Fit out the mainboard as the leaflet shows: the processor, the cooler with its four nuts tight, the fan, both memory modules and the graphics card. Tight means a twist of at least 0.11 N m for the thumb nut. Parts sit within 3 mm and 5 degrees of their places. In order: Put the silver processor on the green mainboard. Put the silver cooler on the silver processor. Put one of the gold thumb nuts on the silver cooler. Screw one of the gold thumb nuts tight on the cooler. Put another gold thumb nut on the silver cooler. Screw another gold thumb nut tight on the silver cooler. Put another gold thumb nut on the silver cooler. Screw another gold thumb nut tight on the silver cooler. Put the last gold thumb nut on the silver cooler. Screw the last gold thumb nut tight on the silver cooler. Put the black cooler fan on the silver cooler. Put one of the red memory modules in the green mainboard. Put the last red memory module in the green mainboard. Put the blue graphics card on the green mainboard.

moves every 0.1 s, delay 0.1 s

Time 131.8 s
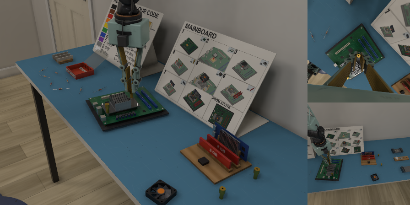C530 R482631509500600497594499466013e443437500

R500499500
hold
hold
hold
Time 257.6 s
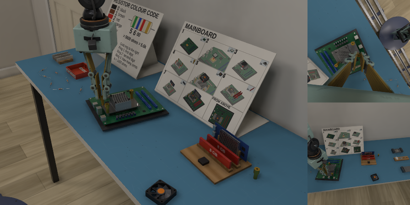C530 R455632499500600503402499521012e440432495

R500499500500536501500
R500499500499536501500
R500499500499536501500
R500499500499536500500
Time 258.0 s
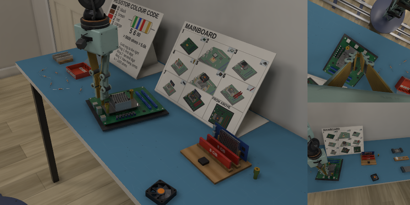C530 R455632499501600503426499567012e440432494

R500499500500528500500
R500499500500514500500
hold
hold
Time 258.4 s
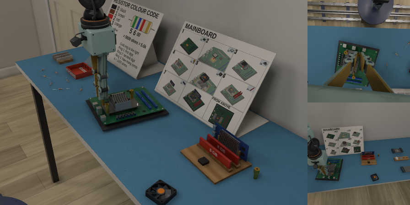C530 R456632499501600502451499587012e440432494

R500500500500500500515
R500500500500500500509
hold
hold
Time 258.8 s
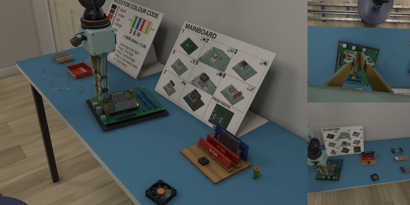C530 R456632499501600502451499587017e440432494

hold
hold
R500500500500492500500
R500500500500478500500
R500500500500468500500
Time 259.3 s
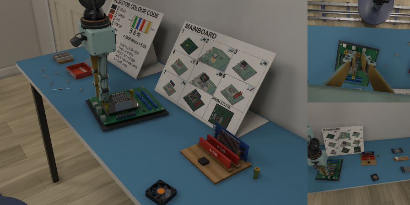C530 R456632499501600502448499585022e440432494

R499500500500464500500
R499500500500464500500
R500500500500464500500
R500500500500464500500
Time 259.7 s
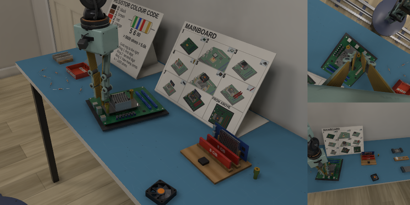C530 R455632499500600503413499550022e440432495

R500500500501464500500
R500500500501464500500
R501500499500464500500
R500500500500464501500
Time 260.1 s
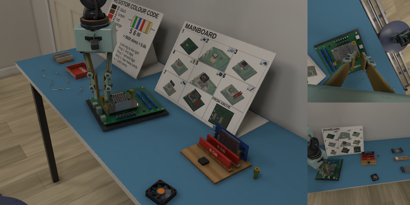C530 R455632499499600503400499499022e440432495

R500500500500465501500
R500500500500465500500
R500500500501464500500
R500500500501464500500
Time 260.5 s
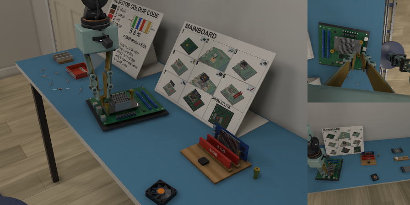C530 R455632498497600501414498449022e440432495

R500500500500464500500
R500500500500464500500
R500500500500464500500
R500500500500464500500
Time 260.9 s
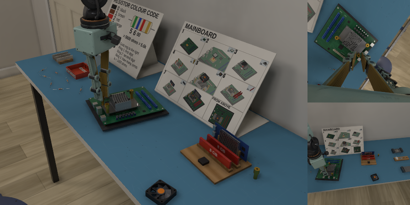C530 R455632498497600500451499413022e440432495

R500500500500464500500
R501500501500464500500
R501499500500465501500
R501499500501465501500
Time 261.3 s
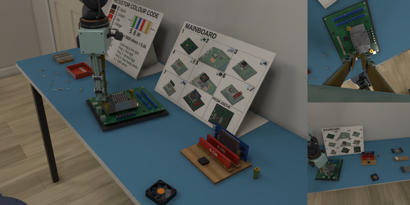C530 R455632497497600498502498400022e440432496

R501500500501465500500
R500500500501474500500
hold
R500499500500498500500
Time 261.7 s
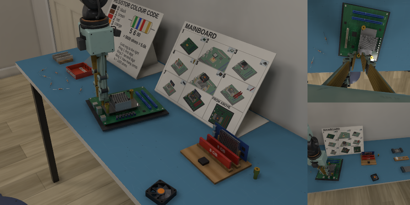C530 R456632497498600497547499412022e440432495

hold
hold
R500500500500500500478
hold
hold
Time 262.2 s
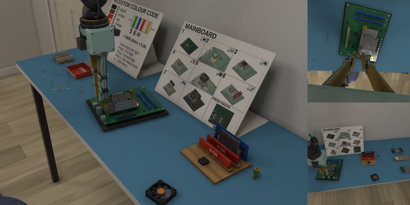C530 R456632497498600497549499413022e440432495

hold
hold
hold
hold
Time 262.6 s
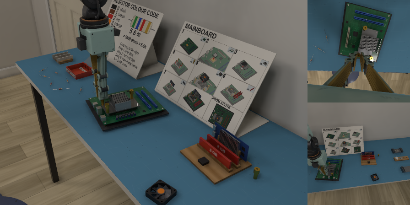C530 R456632497498600497549499413012e440432495

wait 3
R500500500500505500500
R500500500500518500500
R500500500500530500500
R500500500500535500500
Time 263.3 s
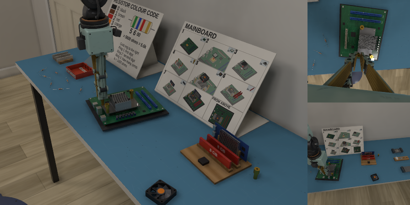C530 R456632497498600498534499406012e440432495

R500500500500536500500
R500500500500536500500
R500500500500536500500
R500500500500536500500
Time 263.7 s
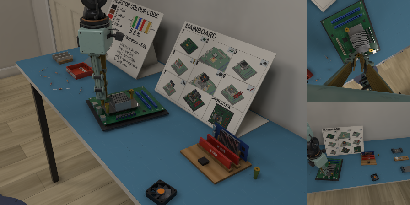C530 R455632497497600500481499402012e440432495

R500500500500535500500
R500500500500535500500
R500500500499536500500
R500500500499536500500
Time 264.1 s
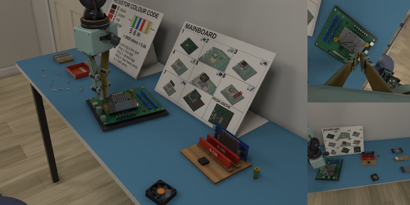C530 R455632498497600501435499424012e440432495

R500500500499536500500
R500500500500536500500
R500500500500536500500
R500500499500536500500
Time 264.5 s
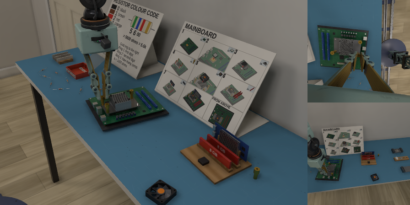C530 R455632498498600503405499468012e440432495

R500500500499535500500
R499500500499536500500
R499500500499536500500
R499500500500536500500
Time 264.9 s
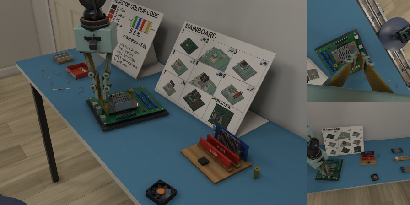C530 R455632499499600503402499520012e440432495

R500500500500536500500
R500500500500536501500
R500500500500536501500
R500500500499536500500
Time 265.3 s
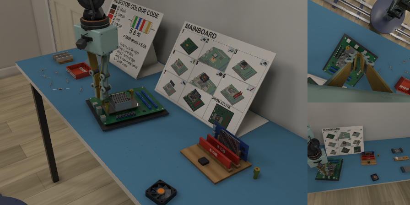C530 R455632499501600503425498566012e440432494

R500500500499529500500
R500500500499515500500
hold
R500500500500500500500
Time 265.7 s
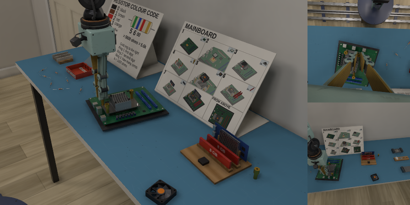C530 R456632499501600502451499587012e440432494

hold
hold
R500500500500500500514
R500500500500500500509
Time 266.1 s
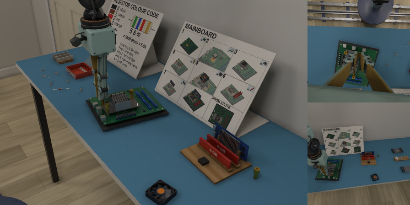C530 R456632499501600503451498587012e440432494

hold
hold
hold
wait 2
R500500500500494500500
